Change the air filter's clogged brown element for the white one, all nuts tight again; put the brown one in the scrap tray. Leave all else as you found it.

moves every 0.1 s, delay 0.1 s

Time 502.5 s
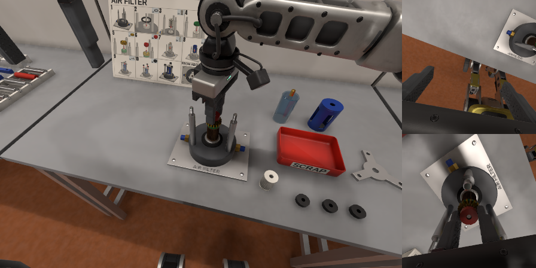C550 R511573325500600501454501411027e578523301 L452530309500600500600500492110e398478261 E505550

R500500500500460500500
R500500500500460500500
R500500500500460500500
R500500500500460500500
R500500500500460500500
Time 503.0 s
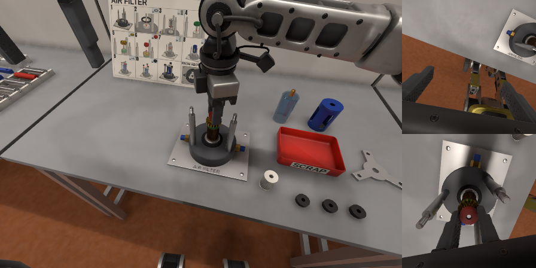C550 R511573325500600501527501404027e579524301 L452530309500600500600500492110e398478261 E505550

R500500500500459500500
R500500500500459500500
R500500500500460500500
R500500500500460500500
R500500500500460500500
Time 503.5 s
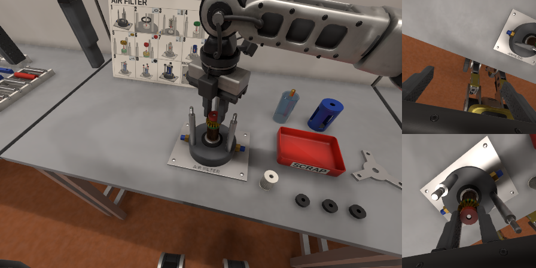C550 R511573325499600500585501448027e579525301 L452530309500600500600500492110e398478261 E505550

R500500500500460500500
R500500500500460500500
R500500500500460500500
R500500500500460500500
R500500501500460500500
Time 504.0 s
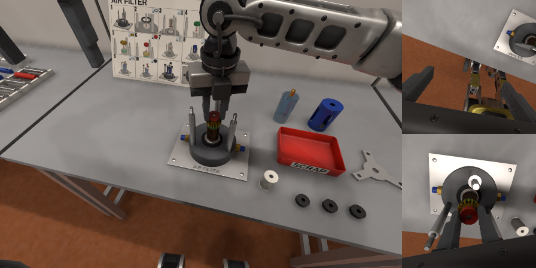C550 R511573325499600500598501520027e579526301 L452530309500600500600500492110e398478261 E505550

R500500501500460500500
R500500501500464500500
R500500500500479500500
hold
hold
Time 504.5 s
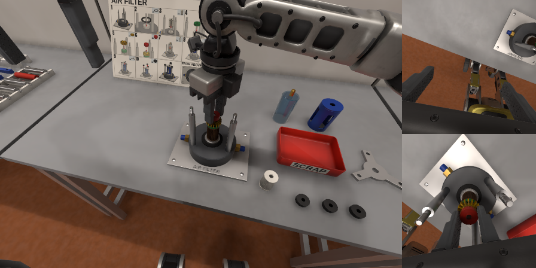C550 R511573325500600499568501573027e578526301 L452530309500600500600500492110e398478261 E505550

R500500500500500500500
hold
R500499500
R500499501
R500498501
R500500500
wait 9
R500500501
hold
hold
hold
hold
R500500500
hold
hold
R500500500500500500515
hold
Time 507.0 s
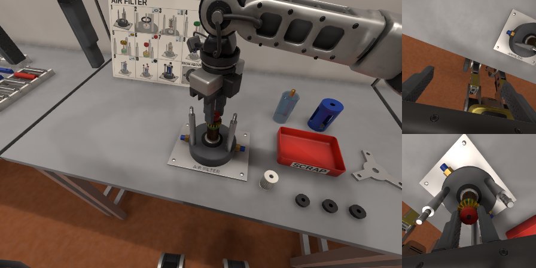C550 R511573325500600499567501574027e578526301 L452530309500600500600500492110e398478261 E505550

hold
hold
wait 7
R500500500500506500500
R500500500500518500500
R500500500500527500500
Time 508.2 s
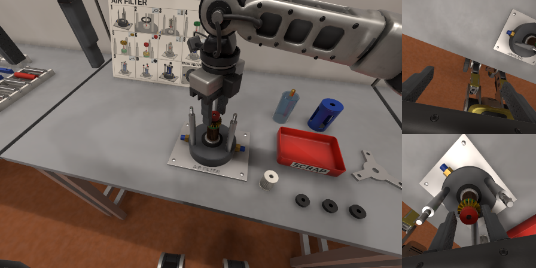C550 R511573325500600499570501572042e578526301 L452530309500600500600500492110e398478261 E505550

R500500500500531500500
R500500500500531500500
R500500500500531500500
R500500500500531500500
R500500500500531500500
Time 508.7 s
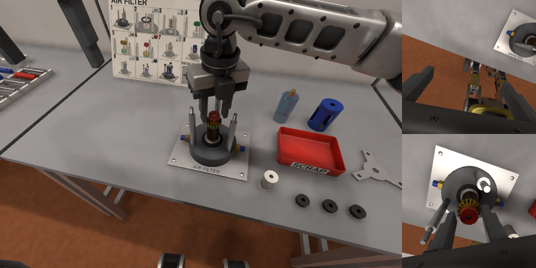C550 R511573325499600500597501525042e578526301 L452530309500600500600500492110e398478261 E505550

R500500500500531500500
R500500500500531500500
R500500500500531500500
R500500500500531500500
R500500500500531500500
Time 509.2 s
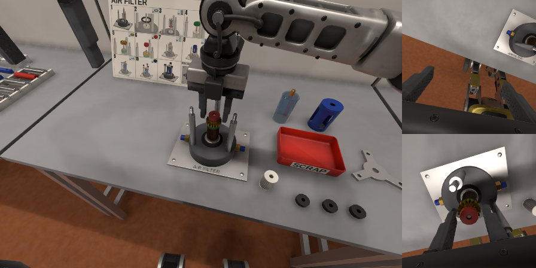C550 R511573325499600500595501467042e579526301 L452530309500600500600500492110e398478261 E505550

R500500500500531500500
R500500500500531500500
R500500500500531500500
R500500500500531500500
R500500500500531500500
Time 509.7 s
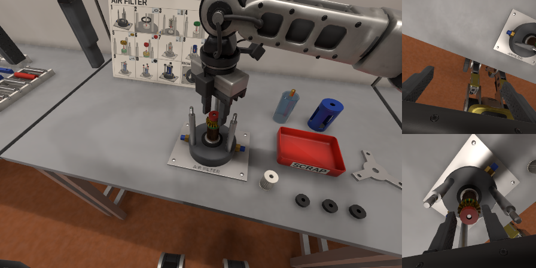C550 R511573325499600500561501421042e579525301 L452530309500600500600500492110e398478261 E505550

R500500500500531500500
R500500500500531500500
R500500500500531500500
R500500500500531500500
R500500500500531500500
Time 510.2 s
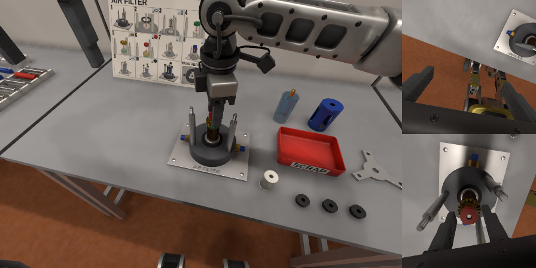C550 R511573325500600501508501400042e579525301 L452530309500600500600500492110e398478261 E505550

R500500500500531500500
R500500500500531500500
R500500500500531500500
R500500500500531500500
R500500500500526500500
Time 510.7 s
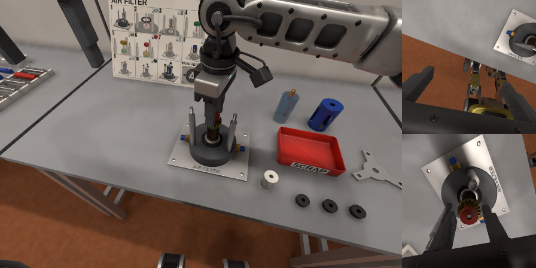C550 R511573325500600501457501410042e578525301 L452530309500600500600500492110e398478261 E505550

hold
R500500500500503500500
hold
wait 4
R500500500500500500496
hold
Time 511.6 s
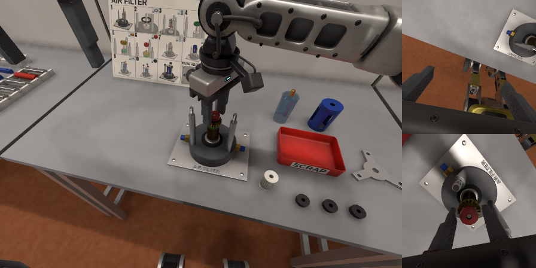C550 R511573325500600501433501426042e578524301 L452530309500600500600500492110e398478261 E505550

R500500500500500500496
hold
R500500500500500500496
hold
R500500500500500500496
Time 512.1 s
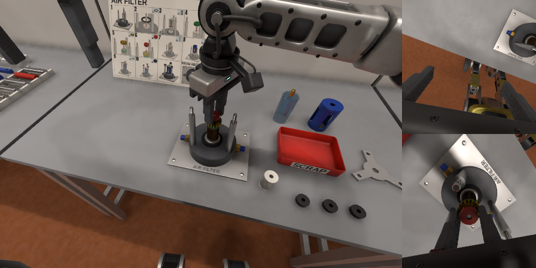C550 R511573325500600501433501426030e578524301 L452530309500600500600500492110e398478261 E505550

hold
R500500500500500500496
hold
R500500500500500500496
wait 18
R500500500500493500500
R500500500501477500500
R500500500501465500500
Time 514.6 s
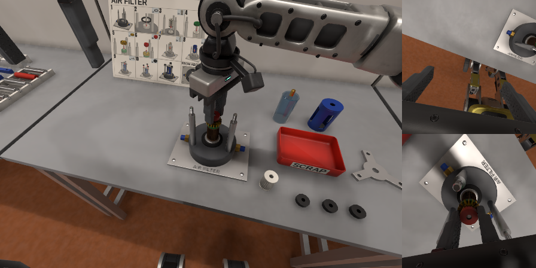C550 R511573325500600501436501423027e578524301 L452530309500600500600500492110e398478261 E505550

R500500500500460500500
R500500500500460500500
R500500500500460500500
R500500500500460500500
R500500500500460500500
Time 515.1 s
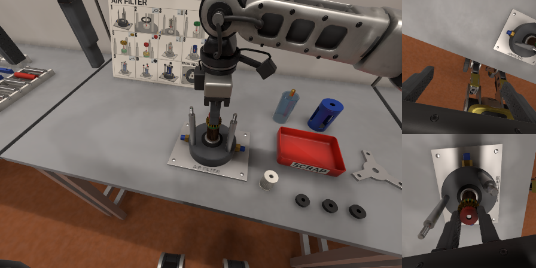C550 R511573325499600501501501400027e579525301 L452530309500600500600500492110e398478261 E505550

R500500500500460500500
R500500500500460500500
R500500500500460500500
R500500500500460500500
R500500500500459500500
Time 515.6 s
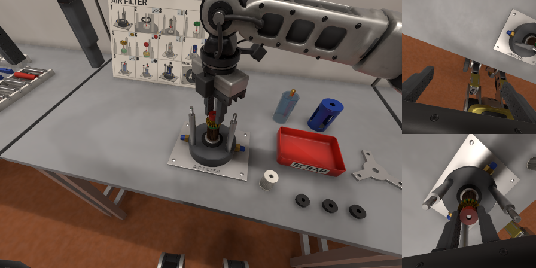C550 R511573325499600500568501427027e579526301 L452530309500600500600500492110e398478261 E505550

R500500500500459500500
R500500500500460500500
R500500500500460500500
R500500500500460500500
R500500500500460500500
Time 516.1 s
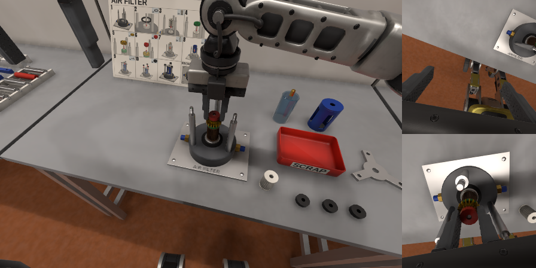C550 R511573325499600499600501493027e579526301 L452530309500600500600500492110e398478261 E505550

R500500500500460500500
R500500500500460500500
R500500500500460500500
R500500500500467500500
R500500500500483500500
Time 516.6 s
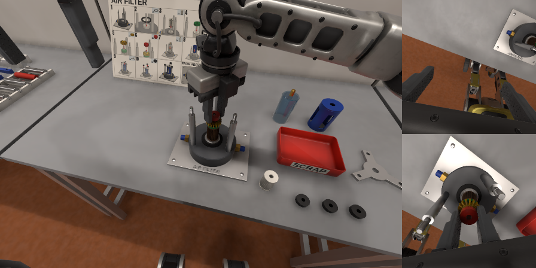C550 R511573325500600499578501563027e578527302 L452530309500600500600500492110e398478261 E505550

R500500500500495500500
hold
hold
hold
hold
R500499500
hold
R500498500
hold
R500500500
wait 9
R499500500
hold
hold
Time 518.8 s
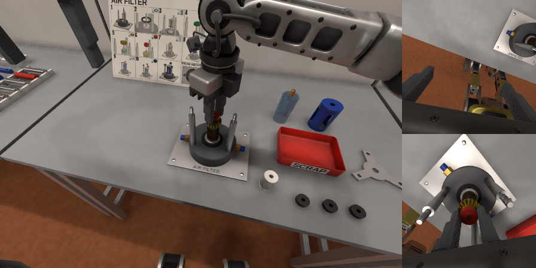C550 R511573325500600499567501574027e578527302 L452530309500600500600500492110e398478261 E505550

hold
hold
R500500500
hold
hold
R500500500500500500515
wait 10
R500500500500500500496
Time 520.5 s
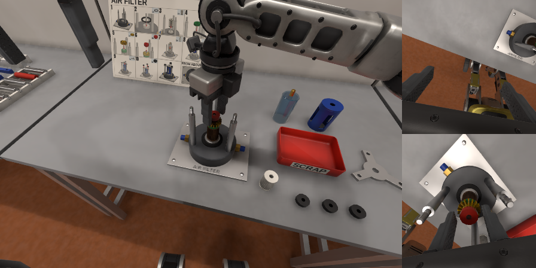C550 R511573325500600499567501574042e578527302 L452530309500600500600500492110e398478261 E505550

hold
R500500500500500500496
hold
R500500500500500500496
hold
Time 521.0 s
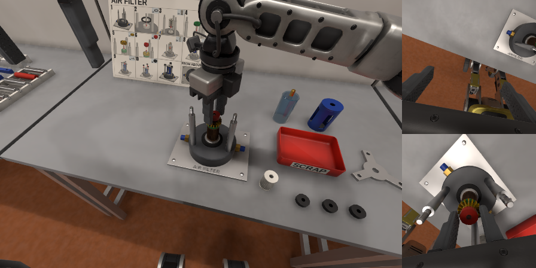C550 R511573325500600499567501574030e578527302 L452530309500600500600500492110e398478261 E505550

R500500500500500500496
hold
R500500500500500500496
hold
R500500500500500500496
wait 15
R500500500500500500515
hold
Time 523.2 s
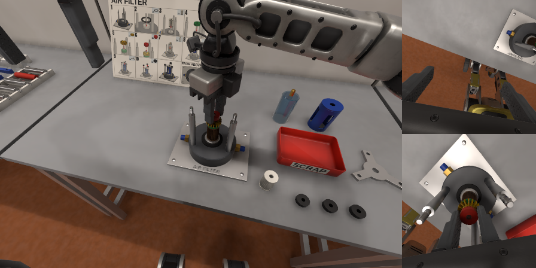C550 R511573325500600499567501574029e578527302 L452530309500600500600500492110e398478261 E505550

hold
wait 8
R500500500500504500500
R500500500500515500500
R500500500500526500500
R500500500500531500500
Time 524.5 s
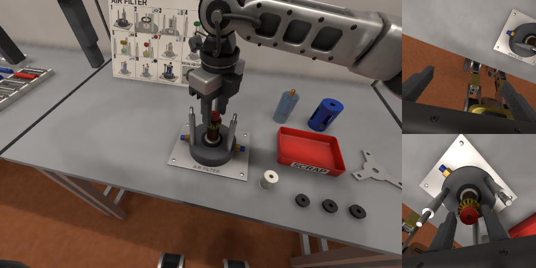C550 R511573325500600499571501570042e578527302 L452530309500600500600500492110e398478261 E505550

R500500500500531499500
R500500500500531499500
R500500500500531500500
R500500500500531500500
R500500500500531500500
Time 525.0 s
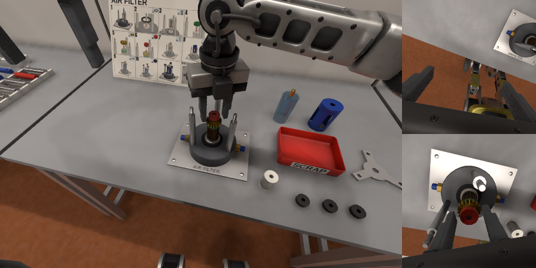C550 R511573325500600499599500515042e578527302 L452530309500600500600500492110e398478261 E505550

R500500500500531500500
R500500500500531500500
R500500500500531499500
R500500500500531499500
R500500500500531500500
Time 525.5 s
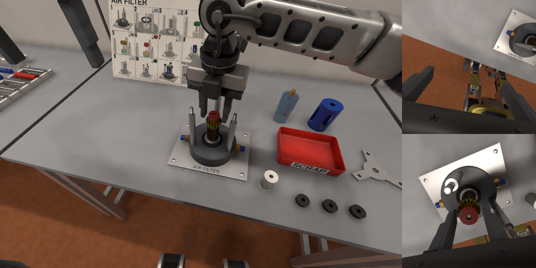C550 R511573325500600499591500459042e578526302 L452530309500600500600500492110e398478261 E505550

R500500500500531500500
R500500500500531500500
R500500500500531500500
R501500500500531500500
R500500500500531500500
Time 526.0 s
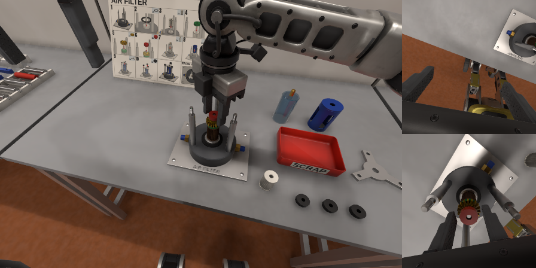C550 R511573325500600499558499419042e578526301 L452530309500600500600500492110e398478261 E505550

R500500500500531499500
R499500500500531499500
R500500500500531500500
R500500500500531500500
R500500500500531500500
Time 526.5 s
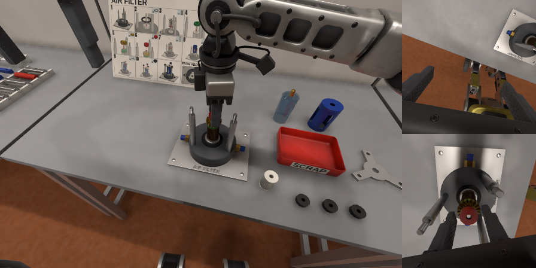C550 R511573325500600499498499400042e578526301 L452530309500600500600500492110e398478261 E505550

R500500500500531500500
R500500500500531500500
R500500500500531499500
R500500500500527499500
R500500500500516500500
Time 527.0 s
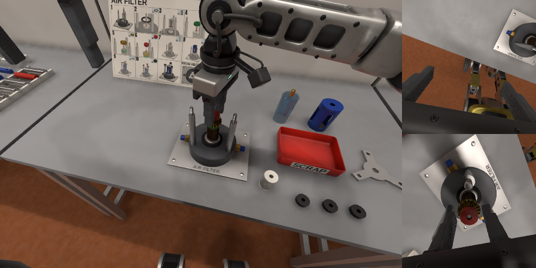C550 R511573325500600499444499417042e578526301 L452530309500600500600500492110e398478261 E505550

hold
hold
hold
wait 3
R500500500500500500496
hold
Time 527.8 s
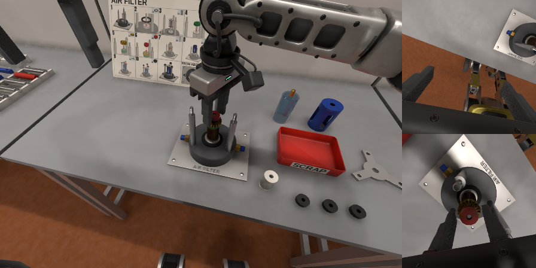C550 R511573325500600499433499426042e578525301 L452530309500600500600500492110e398478261 E505550

R500500500500500500496
hold
R500500500500500500496
hold
R500500500500500500496
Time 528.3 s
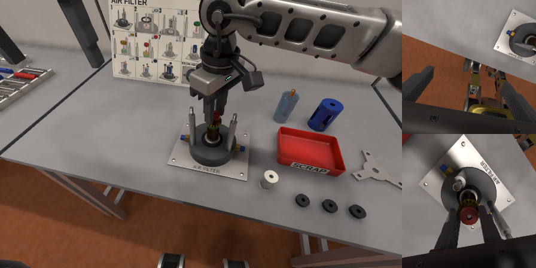C550 R511573325500600499433499426031e578525301 L452530309500600500600500492110e398478261 E505550

hold
R500500501500500500496
hold
R500500501500500500496
hold
R500500500
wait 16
R500500500500498500500
R500500500500492500500
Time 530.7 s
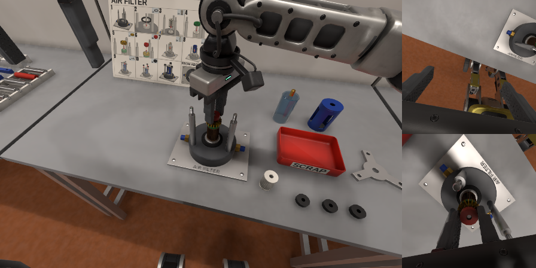C550 R511573325500600499433499426027e578525301 L452530309500600500600500492110e398478261 E505550

R500500500500487500500
R500500500500485500500
R500500500500485500500
R500500500500484500500
R500500500500484500500
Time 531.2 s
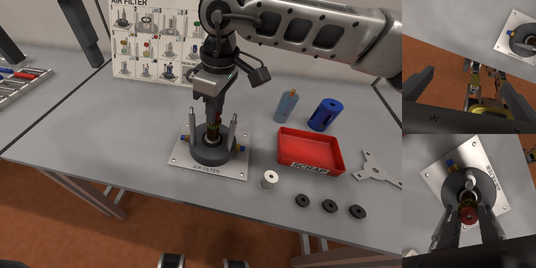C550 R511573325500600499450499413027e578526301 L452530309500600500600500492110e398478261 E505550

R500500500500484500500
R500500500500485501500
R500500500500485501500
R500500500500485500500
R500500500500484500500
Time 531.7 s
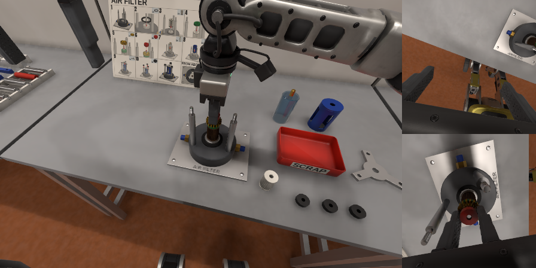C550 R511573325500600499480499402027e578526301 L452530309500600500600500492110e398478261 E505550

R500500500500484500500
R500500500500485500500
R500500500500485500500
R500500500500484500500
R500500500500484500500
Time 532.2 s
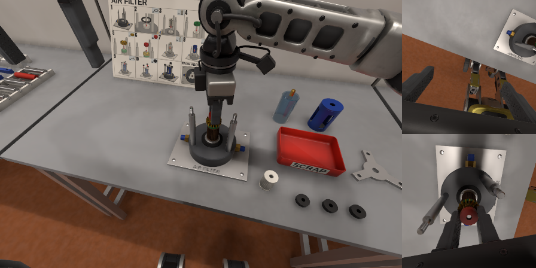C550 R511573325500600499509499400027e578526301 L452530309500600500600500492110e398478261 E505550

R500500500500485500500
R500500500500487500500
R500500500500492500500
hold
hold
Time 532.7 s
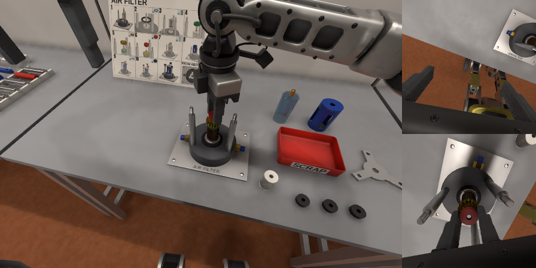C550 R511573325500600499530499405027e578526302 L452530309500600500600500492110e398478261 E505550

R500500500500496501500
R500500500500483501500
R500500500500472500500
R500500500500467500500
R500500500500466500500
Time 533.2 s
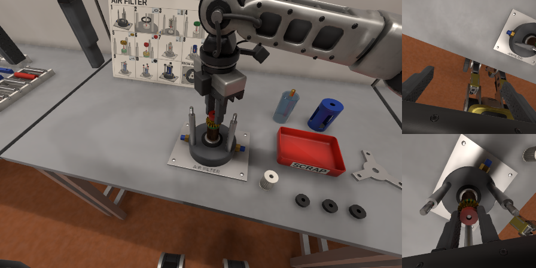C550 R511573325500600499556499417027e578526301 L452530309500600500600500492110e398478261 E505550

R500500500500466500500
R500500500500466501500
R500500500500465501500
R500500500500465500500
R500500500500466500500
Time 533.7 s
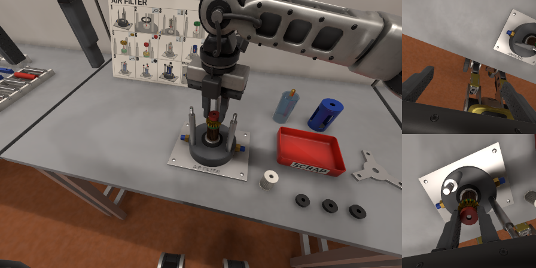C550 R511573325500600499595500468027e578527301 L452530309500600500600500492110e398478261 E505550

R500500500500466501500
R500500500500466501500
R500500500500466500500
R500500500500465500500
R500500500500465501500
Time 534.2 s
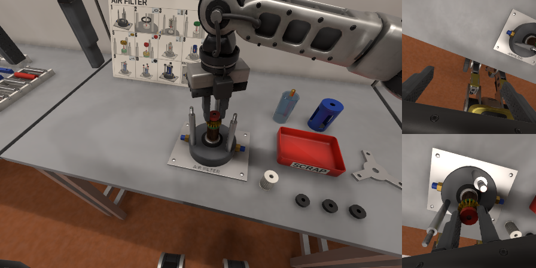C550 R511573325500600499595500530027e578527302 L452530309500600500600500492110e398478261 E505550

R500500500500470501500
R500500500500483500500
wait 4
R500499500
hold
hold
R500498500
R500497500
R500500500
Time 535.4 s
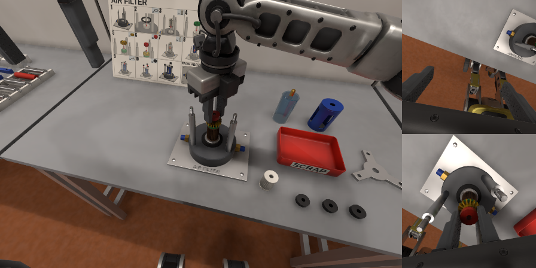C550 R511573325500600499579500561027e578527302 L452530309500600500600500492110e398478261 E505550

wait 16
R500500500500500500515
hold
hold
hold
hold
hold
hold
hold
hold
hold
hold
R500500500500505500500
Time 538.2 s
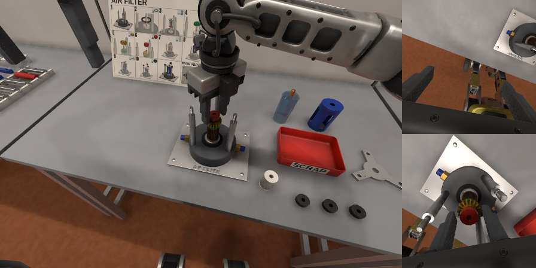C550 R511573325500600499579500561042e578527302 L452530309500600500600500492110e398478261 E505550

R500500500500517500500
R500500500500527500500
R500500500500530500500
R500500500500531499500
R500500500500531499500
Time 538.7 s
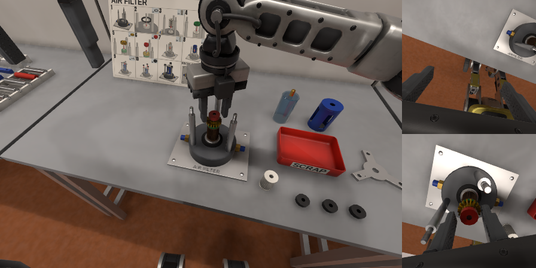C550 R511573325500600499597500526042e578527302 L452530309500600500600500492110e398478261 E505550

R500500499500531500500
R500500499500531500500
R500500500500531500500
R500500500500531500500
R501500500500531500500
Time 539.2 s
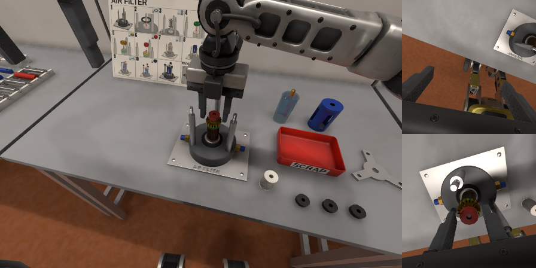C550 R510573325500600499595500468042e578527302 L452530309500600500600500492110e398478261 E505550

R501500500500531499500
R500500500500531499500
R499500500500531500500
R500500500500531500500
R500500500500531500500
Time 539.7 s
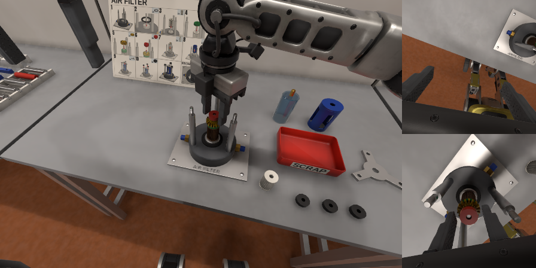C550 R511573325500600499562499421042e578527302 L452530309500600500600500492110e398478261 E505550

R500500500500531500500
R500500500500531500500
R500500500500531499500
R500500500500531499500
R500500500500531500500
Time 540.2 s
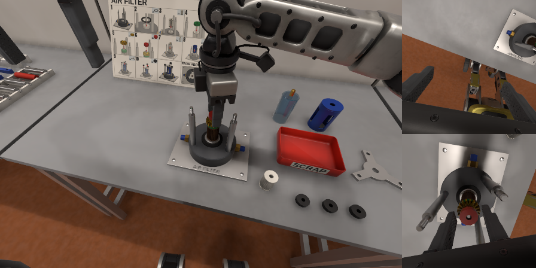C550 R511573325500600499509499400042e578527302 L452530309500600500600500492110e398478261 E505550

R500500500500531500500
R500500500500531500500
R500500500500531500500
R500500501500531500500
R500500501500531499500
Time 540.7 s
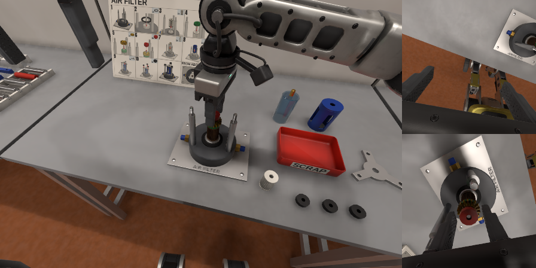C550 R511573325500600499452499412042e578526301 L452530309500600500600500492110e398478261 E505550

R499500500500531499500
R499500500500526500500
R500500500500515500500
hold
hold
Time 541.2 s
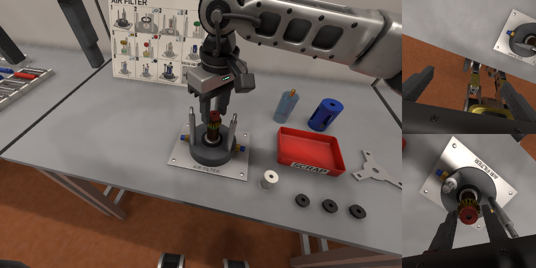C550 R510573326500600499420499440042e578526302 L452530309500600500600500492110e398478261 E505550

hold
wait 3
R500500500500500500496
hold
R500500500500500500496
hold
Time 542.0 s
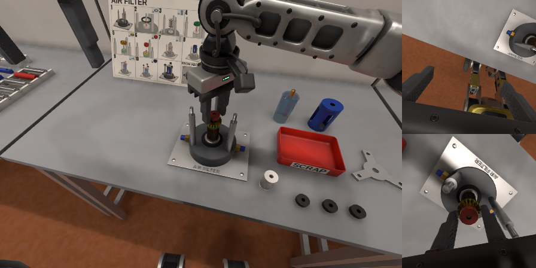C550 R510573326500600499420499439034e578526302 L452530309500600500600500492110e398478261 E505550

R500500500500500500496
hold
R500500500500500500496
hold
R500500500500500500496
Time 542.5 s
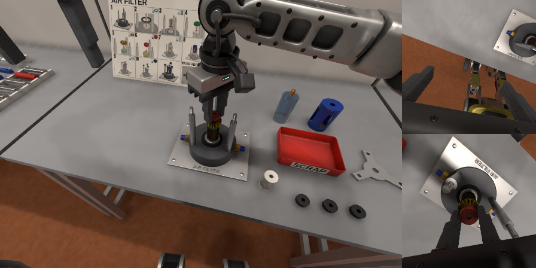C550 R510573326500600499420499439027e578526302 L452530309500600500600500492110e398478261 E505550

hold
R500500500500500500496
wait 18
R500500500500494500500
R500500499500478500500
R500500499500465501500
R500500499500460501500
R500500500500460501500
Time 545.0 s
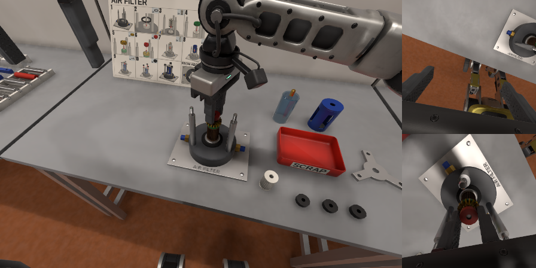C550 R510573325500600499447499415027e578526301 L452530309500600500600500492110e398478261 E505550

R500500500500460500500
R500500500500460500500
R500500500499460500500
R500500500500460501500
R500500500500460501500
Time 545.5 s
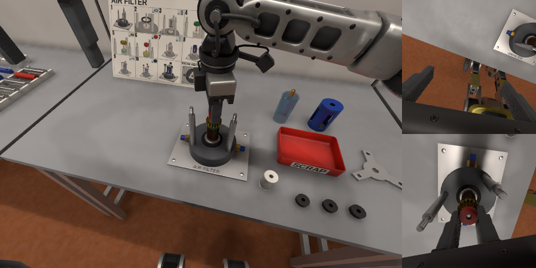C550 R510573325500600499519499402027e578527302 L452530309500600500600500492110e398478261 E505550

R500499500500460500500
R500499500500460500500
R500499500500460501500
R500499500500460501500
R500499500500459500500
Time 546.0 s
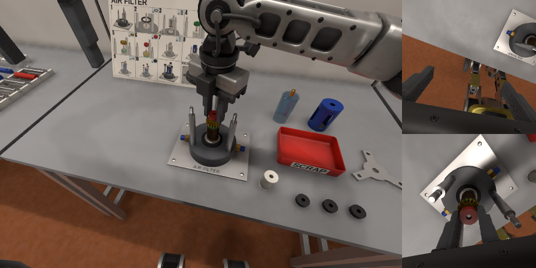C550 R511573325500600499580499440027e578527302 L452530309500600500600500492110e398478261 E505550

R500499500500459500500
R500499500500460501500
R500499500500460501500
R500499500500460501500
R500500500500460500500
